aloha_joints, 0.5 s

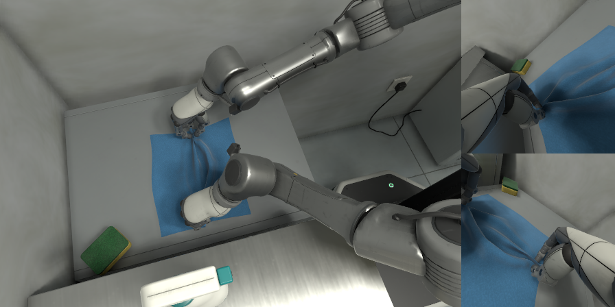R joints 16 30 -19 78 28 -49 18, 656 -380 723, -1 9 -100, 100 2 -1, 0, tips 17 41 131, 18 62 132, 7 47 74, -11 44 66. L joints 67 -13 -116 32 50 -48 95, 680 -153 725, -2 8 -100, -100 -2 2, 0, tips 18 -44 133, 18 -58 134, 7 -48 68, -11 -46 61. Torso joints 798. Camera 666 41 1504, -11 -40 -91, -97 26 1
[1.162, -0.228, -2.017, 0.566, 0.875, -0.840, 1.656, 0.00, 0.018, -0.044, 0.133, 0.018, -0.058, 0.134, 0.007, -0.048, 0.068, -0.011, -0.046, 0.061, 0.283, 0.532, -0.333, 1.365, 0.495, -0.852, 0.306, 0.00, 0.017, 0.041, 0.131, 0.018, 0.062, 0.132, 0.007, 0.047, 0.074, -0.011, 0.044, 0.066, 0.798]

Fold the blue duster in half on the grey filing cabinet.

[1.154, -0.238, -2.021, 0.542, 0.885, -0.832, 1.642, 0.00, 0.021, -0.070, 0.121, 0.023, -0.035, 0.122, 0.007, -0.048, 0.068, -0.011, -0.047, 0.060, 0.264, 0.531, -0.331, 1.378, 0.488, -0.845, 0.309, 0.00, 0.018, 0.056, 0.125, 0.020, 0.047, 0.127, 0.007, 0.048, 0.068, -0.011, 0.045, 0.061, 0.798]
